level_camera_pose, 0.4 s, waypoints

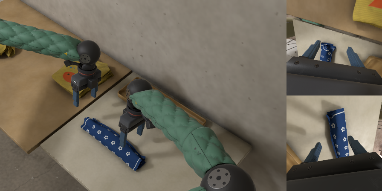R -56 1085 764, -16 97 -18, -65 -24 -72, 80. L -239 1066 936, -16 97 -19, 64 24 72, 80. Camera 1156, -1 75 67, 100 1 0
R486771441484597482435476428080 L440767484484597481564524572080

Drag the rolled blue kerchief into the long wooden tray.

R469776444500600500433500426080 L420759491499600497567503575080
